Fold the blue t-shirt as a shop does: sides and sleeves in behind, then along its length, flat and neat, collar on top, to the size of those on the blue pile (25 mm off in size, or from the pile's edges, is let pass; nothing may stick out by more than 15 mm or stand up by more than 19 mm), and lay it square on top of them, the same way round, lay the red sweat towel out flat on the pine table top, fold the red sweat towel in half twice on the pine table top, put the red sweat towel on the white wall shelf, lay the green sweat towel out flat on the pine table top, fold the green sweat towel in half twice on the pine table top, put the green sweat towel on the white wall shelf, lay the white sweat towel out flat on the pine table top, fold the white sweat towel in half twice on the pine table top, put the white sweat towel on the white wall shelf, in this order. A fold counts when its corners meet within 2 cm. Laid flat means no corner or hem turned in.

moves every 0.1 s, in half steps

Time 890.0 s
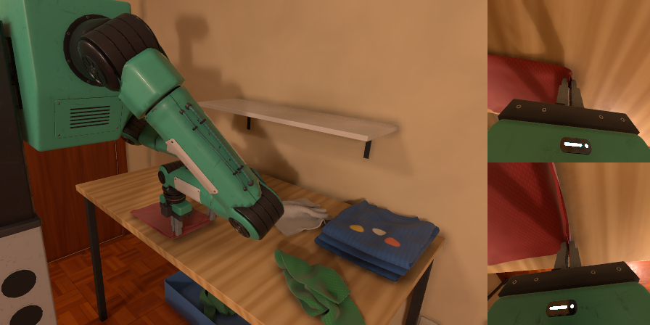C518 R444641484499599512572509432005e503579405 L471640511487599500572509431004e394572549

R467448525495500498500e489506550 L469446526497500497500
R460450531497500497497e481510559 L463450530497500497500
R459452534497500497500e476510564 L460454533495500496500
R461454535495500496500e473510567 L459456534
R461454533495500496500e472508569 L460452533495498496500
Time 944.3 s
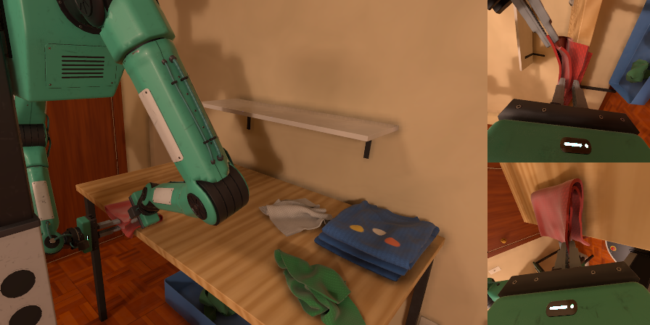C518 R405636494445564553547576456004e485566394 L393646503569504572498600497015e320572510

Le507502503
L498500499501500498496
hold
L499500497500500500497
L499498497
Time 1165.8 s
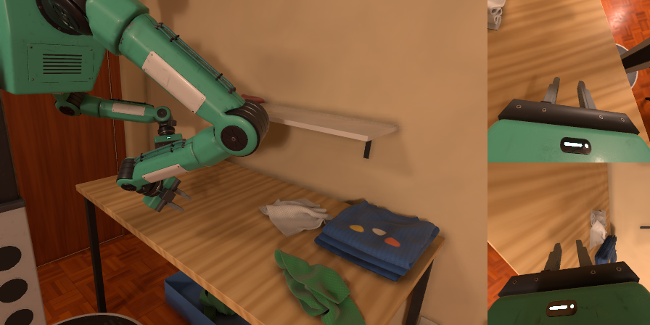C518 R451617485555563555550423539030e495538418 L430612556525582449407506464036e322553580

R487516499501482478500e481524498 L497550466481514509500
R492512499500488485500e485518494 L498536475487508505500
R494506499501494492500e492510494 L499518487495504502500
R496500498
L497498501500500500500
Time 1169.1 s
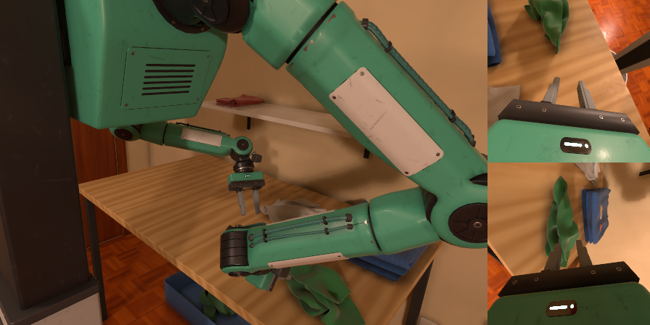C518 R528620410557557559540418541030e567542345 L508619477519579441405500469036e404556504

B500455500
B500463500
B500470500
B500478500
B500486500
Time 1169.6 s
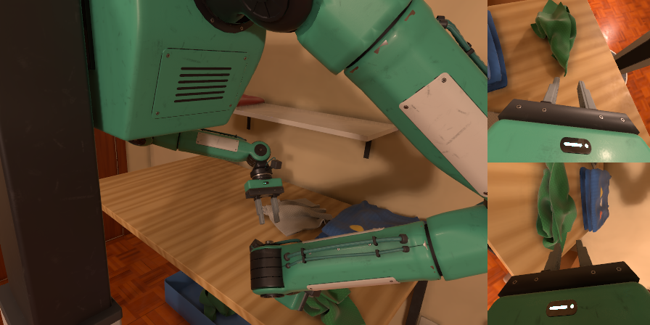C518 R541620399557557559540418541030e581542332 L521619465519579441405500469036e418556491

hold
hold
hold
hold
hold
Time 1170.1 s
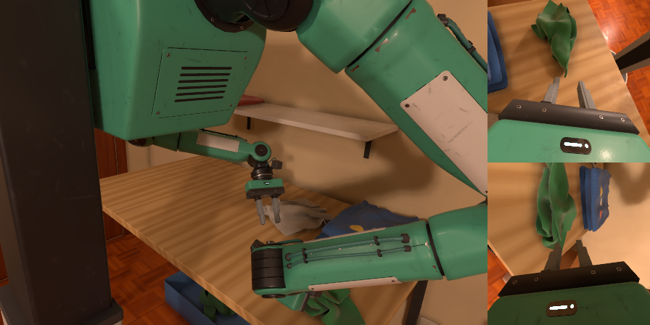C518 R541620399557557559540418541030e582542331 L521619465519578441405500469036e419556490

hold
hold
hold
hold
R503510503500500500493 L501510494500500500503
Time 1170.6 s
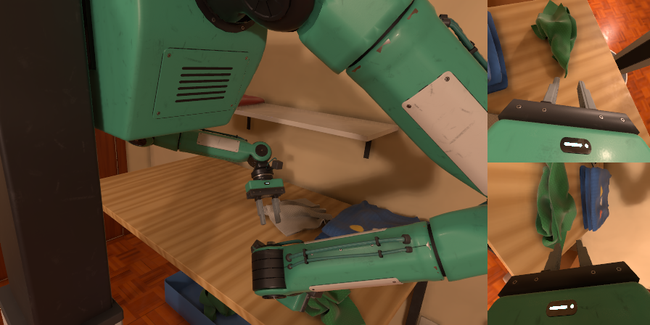C518 R541620399557557559540418541030e582542330 L521619465519578441405500469036e419556490

R510524507 L505524489
R517536512 L508536482500500500495
R520542515 L510544478
R519540517 L508544477
R517532516e498504519 L507538479503498499500
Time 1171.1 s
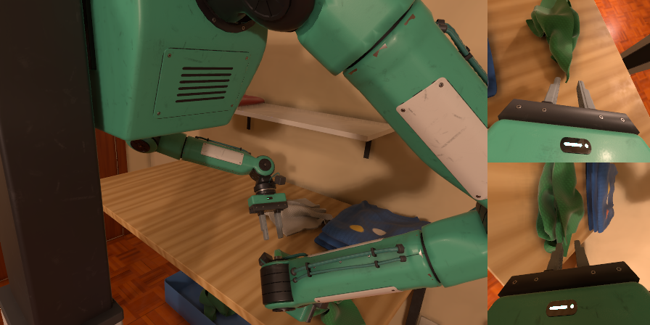C518 R546631403557557559540418541023e581544333 L524630460519578441405500469034e424559485

R517526516 L506532481
R517522516 L506528481
R515520515 L505524483
R513516516 L504522482
R513512516 L503520484
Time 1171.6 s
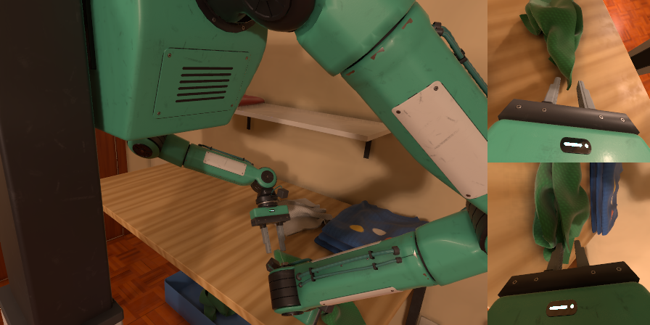C518 R550637407557557559540418541023e580545336 L525638455520579442405500468034e427562481

R513510515 L502516486
R509506510 L500508489
R506502507 L501504492
L500500496
R500498500
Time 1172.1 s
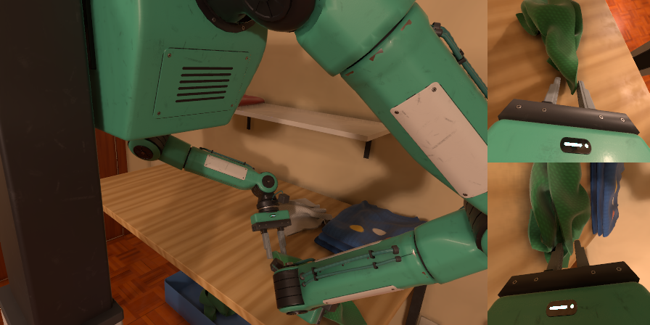C518 R553638409557558559540418541023e580545338 L526640453520579442405500468034e428563479

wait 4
L500498500
hold
hold
hold
R499494502 L498498499500500500492
R503488503
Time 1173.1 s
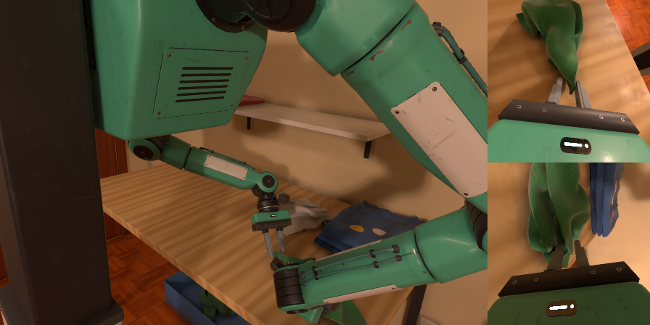C518 R553637410557558559540418541023e580545338 L526640453520579442405500468026e428563479

R507488505 L498498499500500500492
R506492507e507492509
R504496506 L498498499500500500492
R504500506
R505502504 L498498499500500500496
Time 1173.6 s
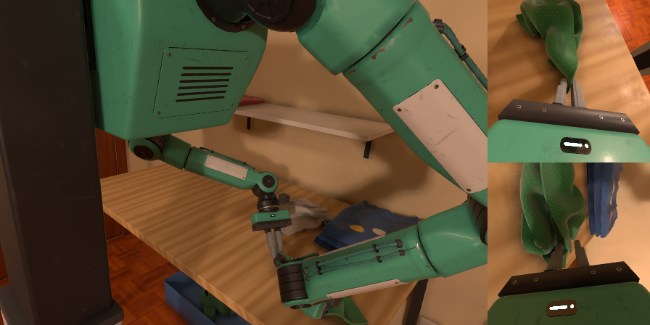C518 R555636411556558559540418541023e582544339 L526640453519579442405500468004e428563479

hold
L498498499500500500497
R500498500
hold
hold
hold
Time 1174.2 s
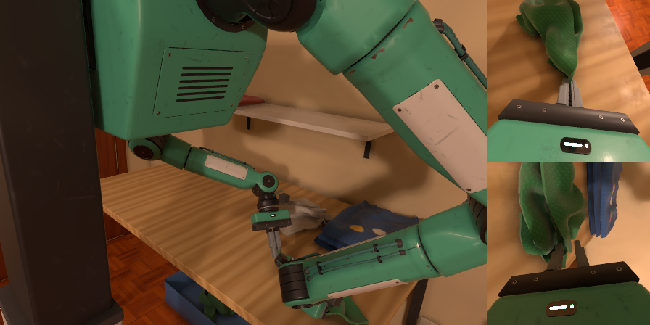C518 R555637412557558559540418541023e582543339 L526640453519579442405500468003e428563479

R496500498501500498492
R495502498
R494504499500500500494
R494506499
R495506498500500500497
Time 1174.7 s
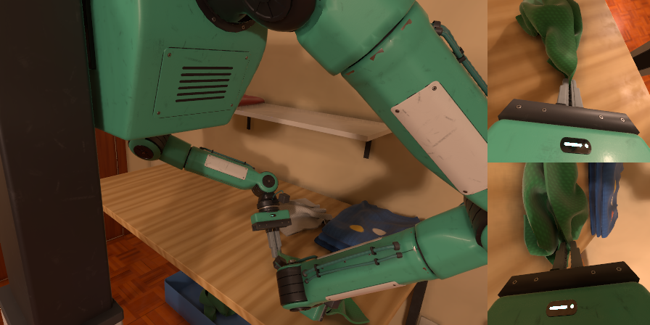C518 R554638411557557559540418541003e581544339 L526640453519579442405500468003e428563479

R495504498
R496502498500500500497
hold
hold
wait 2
R498492499497500503500 L498492499502500501500
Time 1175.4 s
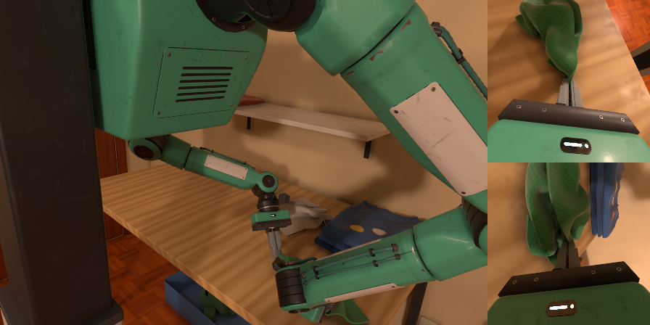C518 R554639411557558559540418542003e580545339 L526640453519579442405500468003e428563479

R496484498493500506500 L496484500505496502500
R496474498492500509500 L494474499508494506500
R497468497489500510500 L492466499511492509500
R496464498486500511500e529464499 L491462500511492509500
R496462498485500513500e530462500 L491460500511492509500
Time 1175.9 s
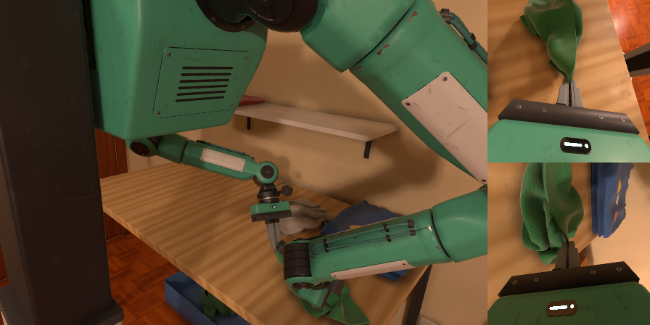C518 R553631411550568553547427550003e586539338 L525632453517585450408497462003e425561482

R496460498487500514500e529462498 L491456500511492509500
R496458498487500514500 L488454502511492509500
R498454499485500513500 L489452500511492509500
R498454499485500513500 L489452500511492509500
R498452499485500515500 L488448502513490510500
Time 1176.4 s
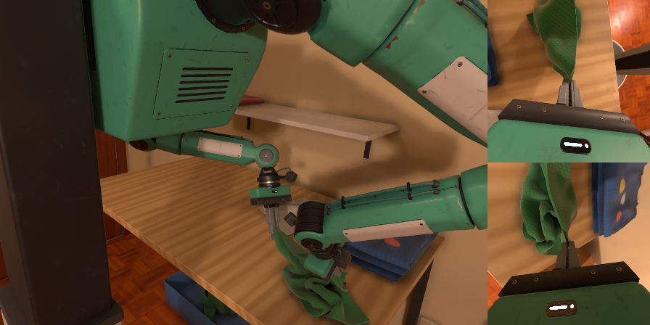C518 R553619410541581543556441559003e593528336 L522619454513591462411494454003e423558487

R497448501482502516500 L487446501513488510500
R498444504481502518500e526448511 L487442499514488508500
R499442508481500518500e527444514 L487440501516488509500
R500440511481500518500e525446513 L486438503516488509500
R500438511481500518500e522446514 L485436500516488509500
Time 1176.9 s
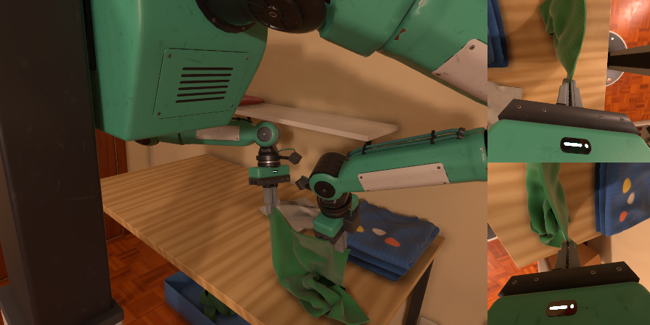C518 R554604412527592528564461567003e599515338 L519603454509597476418494443003e423555491

R500434511481500518500 L485432500516488509500
R498432510481500518500 L484430502515488511500
R496430509481500518500 L486428503516488509500
R495430507482500516500 L488428503514490508500
R494430504486500511500 L486428503508492506500e527472523
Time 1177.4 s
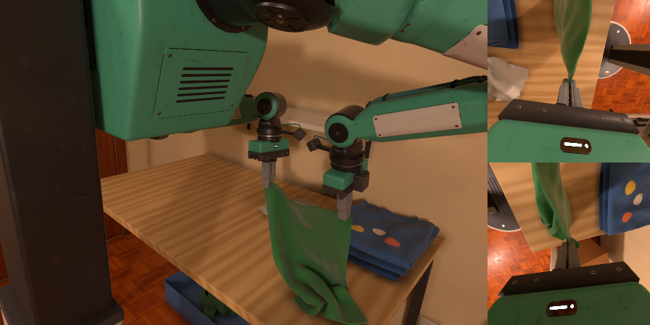C518 R554585415512599513568483571003e604501340 L515584455504599490425496434003e429551494

R493428506492500508500 L486426503505494502500e525454542
R491426505493502506500 L488424503505496502500e527438553
R491422505493502506500 L488424503504496502500e528428556
R491422505493500506500 L488422503503496503500e531420555
R493424506493500506500 L487422505503496503500e528418551
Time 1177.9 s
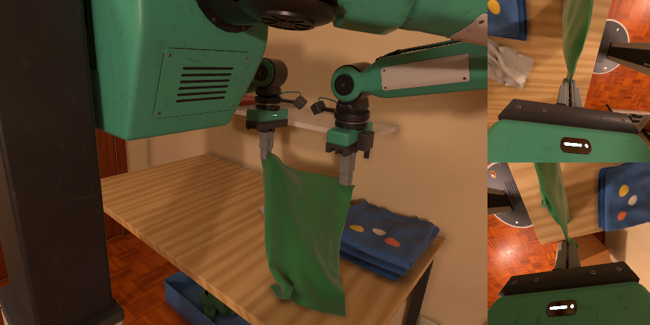C518 R552565416506600507569491572003e606490341 L512564456502600495427498431003e436535508

R491420505495500507500 L487420505504496502500e525412548
R489418504495500507500 L487418505504494502500e525406543
R489416504493500506500 L487416505505494502500e524400541
R489418504493500506500 L489418506e520400535
R491434505496500505500 L489432506504498502500e511410529
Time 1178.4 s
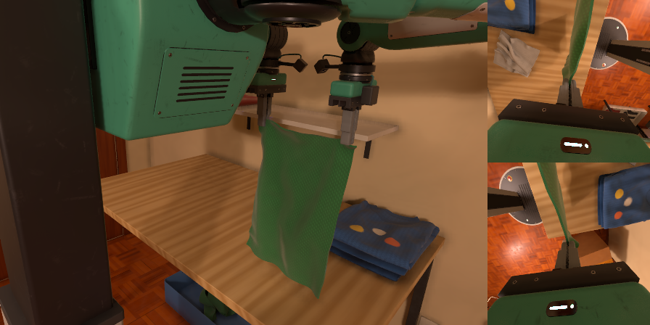C518 R551543418501600502569498572003e606479343 L509542457501600499430500429003e442509519

R492452503497500503500 L491452505502496501500e508430517
R496474500 L495472502e503460508
R496490498
L498498499500500500500
hold
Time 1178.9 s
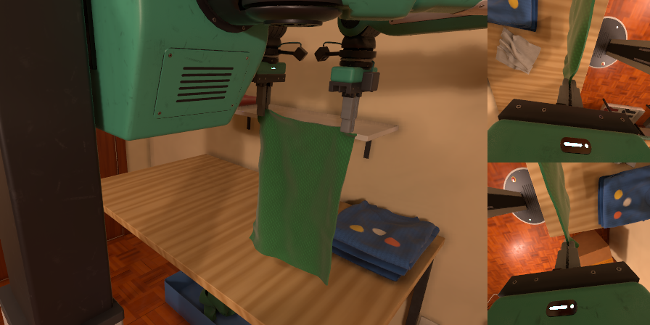C518 R550539418500600500569499572003e606476344 L509537458500600500431500428003e443499522

R498500499
hold
hold
hold
hold
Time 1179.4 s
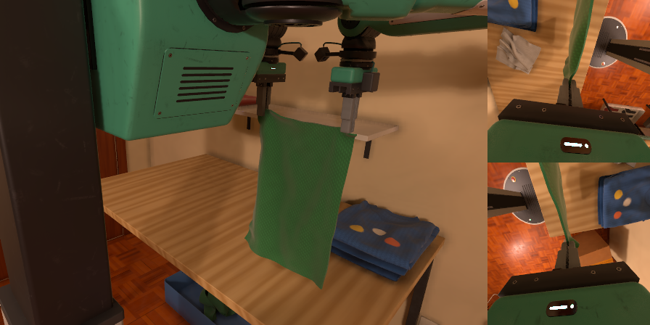C518 R550539418500600500569499572003e606476344 L509537458500600500431500428003e443499522

hold
hold
hold
B499502500
B497507500
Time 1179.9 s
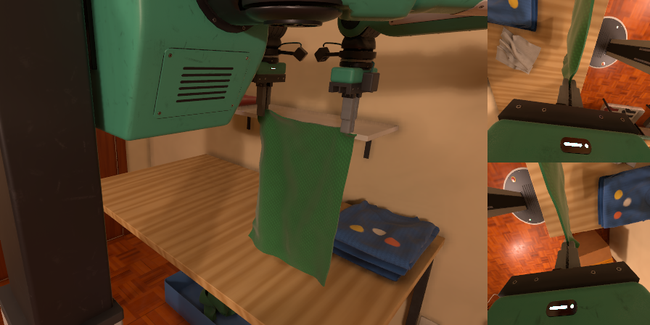C518 R550539418500600501569499572003e606476344 L508538458500600500431500428003e443499522

B495514500
B492522500
B489530500
B486536500
B484542500
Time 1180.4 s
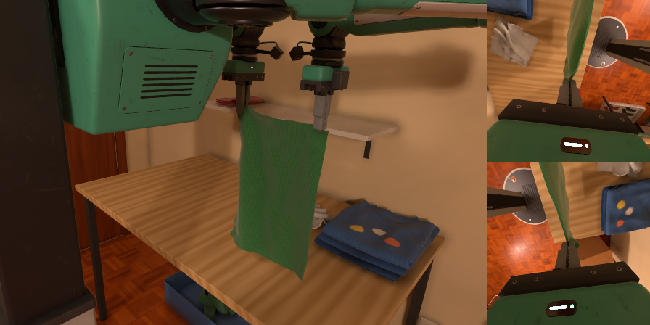C518 R534539425500600500569499572003e593476350 L493537464500600500431500428003e430499527

B482548500
B480553500
B478557500
B477560500
B476564500
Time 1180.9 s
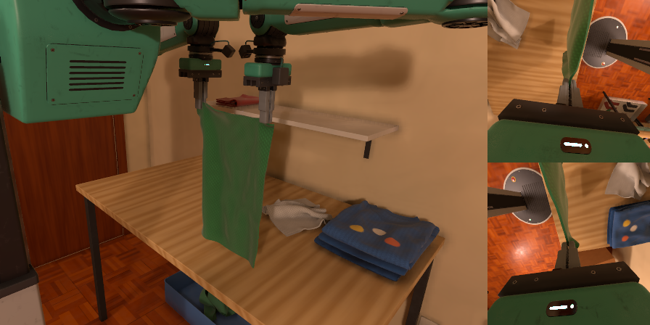C518 R504539437500600501569499572003e564476362 L463537477500600500431500428003e401499539

B476565500
B475567500
B474567500
B475564500
R499498497 B476564500
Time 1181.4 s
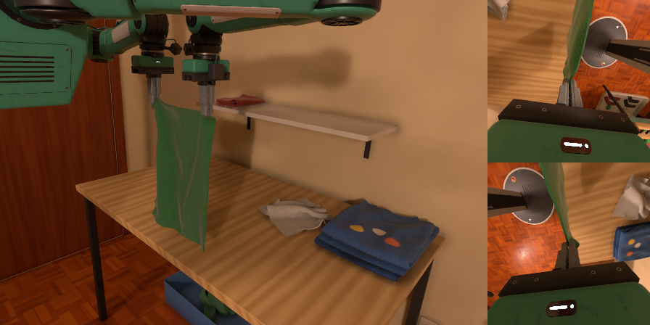C518 R469539452500600500569499572003e529476377 L427537492500600500431500428003e366499554

B477560500
R500498500499500502500 B479556500
B480552500
R502500496 B482548500
B485541500
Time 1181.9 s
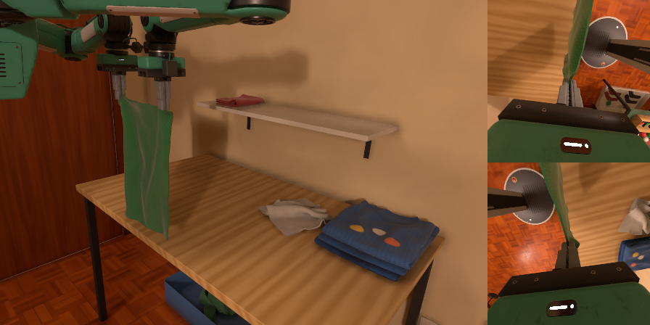C518 R440539465500600500569500572003e499476389 L399537504500600500431500428003e336499567

B487535500
B489528500
B492521500
L502498495 B495513500
B498506500
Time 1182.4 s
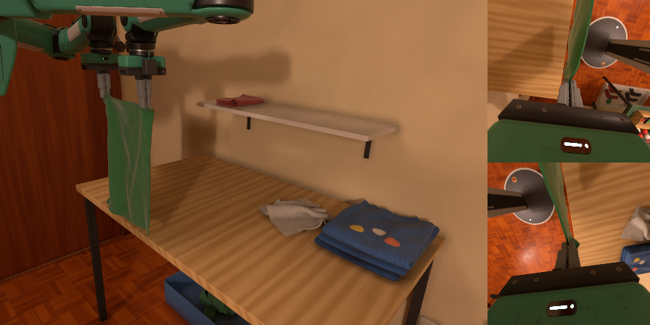C518 R428539470500600500569500572003e486476395 L387537509501600500431500428003e323499573

hold
hold
hold
hold
hold
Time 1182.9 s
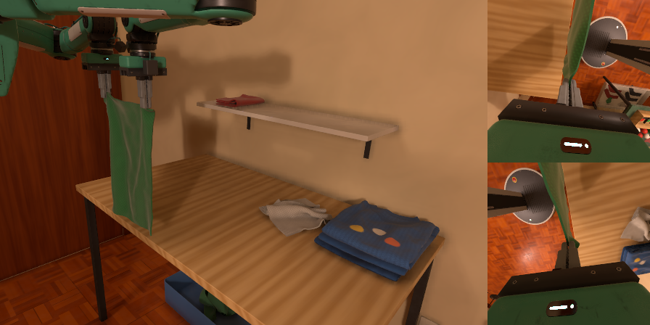C518 R429539469500600500569500572003e485476395 L388537509500600500431500428003e322499573

hold
hold
hold
hold
hold
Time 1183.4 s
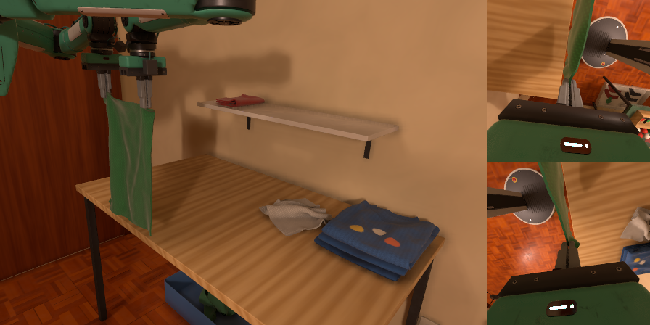C518 R429539469500600500569500572003e485476395 L388537509500600500431500428003e322499573

hold
hold
hold
hold
hold
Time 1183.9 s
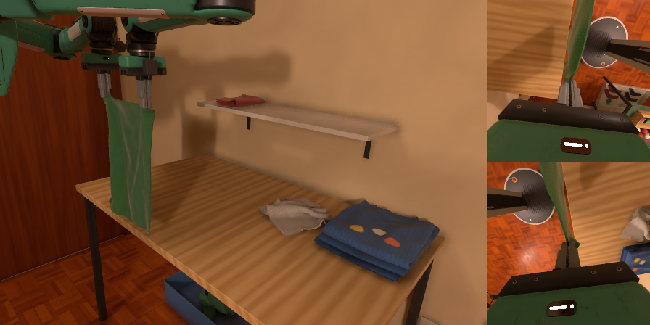C518 R429539469500600500569500572003e485476395 L388537509500600500431500428003e322499573

hold
hold
hold
hold
hold
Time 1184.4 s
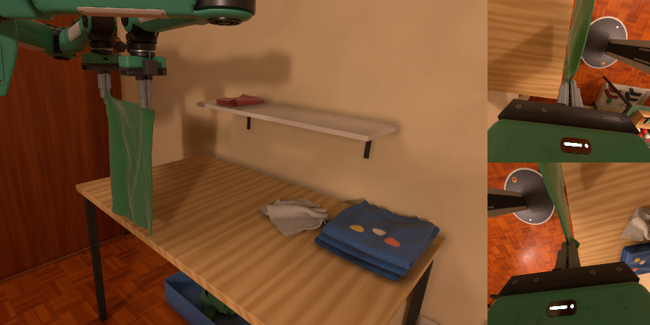C518 R429539469500600500569500572003e485476395 L388537509500600500431500428003e322499573

hold
hold
hold
hold
hold
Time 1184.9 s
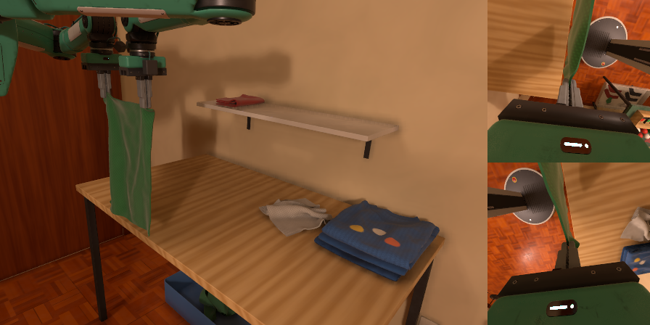C518 R429539469500600500569500572003e485476395 L388537509500600500431500428003e322499573

hold
hold
hold
hold
hold
hold
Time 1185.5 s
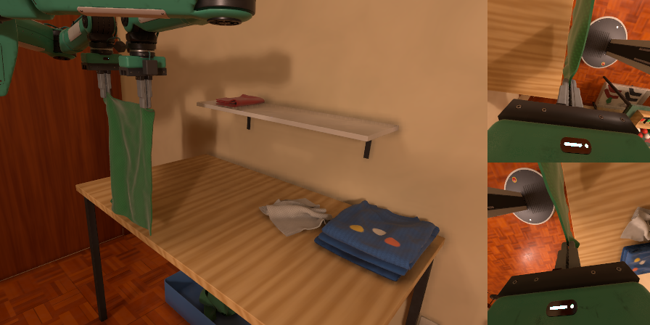C518 R429539469500600500569500572003e485476395 L388537509500600500431500428003e322499573

hold
hold
hold
hold
hold
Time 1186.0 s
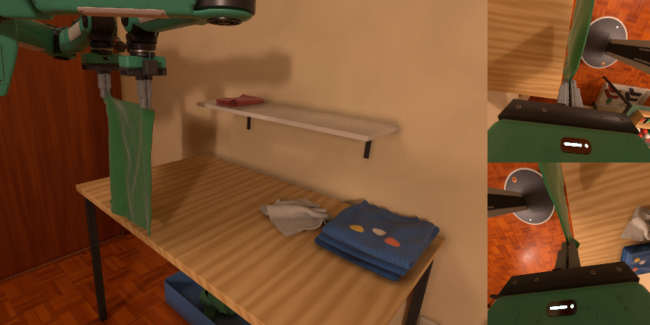C518 R429539469500600500569500572003e485476395 L388537509500600500431500428003e322499573

hold
hold
R485500504497500501500 L483504504499500502500
R470504509496500505500 L467510510496500505500
R456512516493500506500 L453518517493498506500
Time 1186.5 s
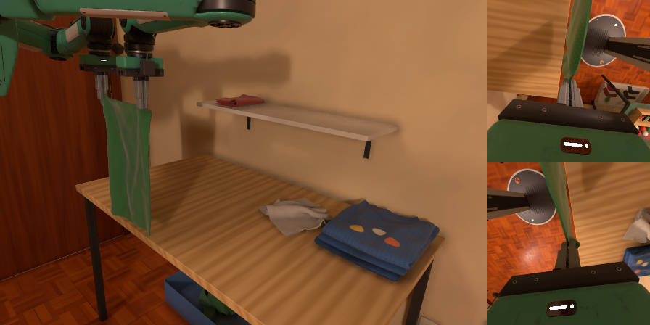C518 R425540470498600498569503572003e485476398 L384539510498600498431497428003e319500574

R450520520491500507500 L447526523491498507500
R452526520492500508500 L447534523492500509500
R459532519492500508500 L454540519492500508500
R467542516495500507500 L464548517496500505500
R471552516496500505500 L468554519496500505500
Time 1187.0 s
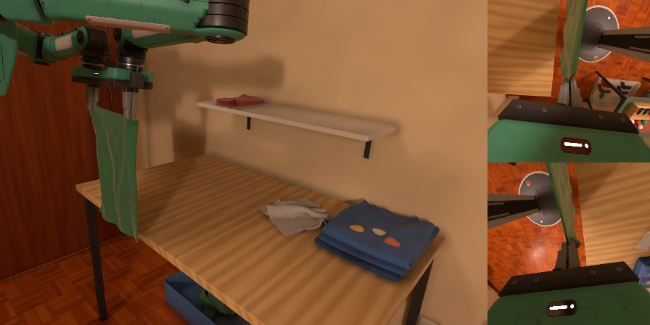C518 R414549476492599491569512572003e483483413 L372551517492599492431488428003e303505575

R479556513 L474558515
R485558509499500502500e494528519 L482558512499498502500
R498556510 L497556512
R513550515503500499500 L511550516501500498500
R526546525503500497500 L523546523503500497500
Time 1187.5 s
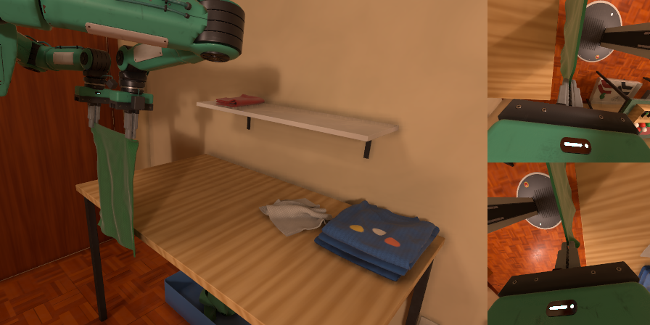C518 R414565480491599491569512572003e481491418 L371566521491599491432487428003e296511574

R534544532503500497500 L532546531503500497500
R537544536503500497500 L535544535503500497500
R538546538504500495500 L534546537504500495500
R535546535 L531546533504500495500
R530546531503500497500 L528548530503500497500
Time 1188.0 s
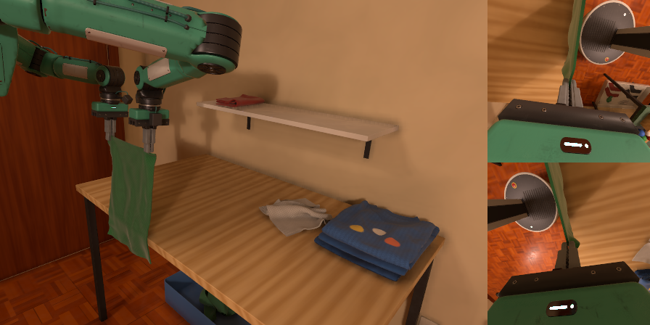C518 R424578491494600494569509572003e479497420 L380579531494600494431491428003e298515572

R529548528503500497500 L527548529503500497500e516512494
R528550525503500497500 L525548528504500495500e516510494
R528548525504500495500 L526546526504498495500
R527548527 L526548526503498497500
R527548527503500497500e489516521 L526548526503500497500
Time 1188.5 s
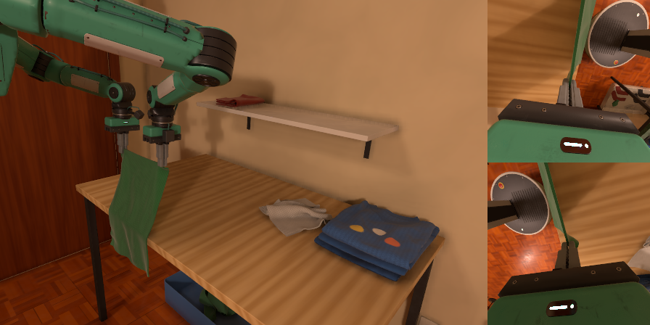C518 R432592499496600496569505572002e477503424 L388593539497600496431495428003e302519570

R527548527503500497500e487520520 L524548526503500497500
R527546527504500495500e486524518 L525546528504500495500
R529548528504500495500e484524521 L525548528504500495500
R529548528 L526548526503500497500
R529548528503500497500 L527546527503500497500
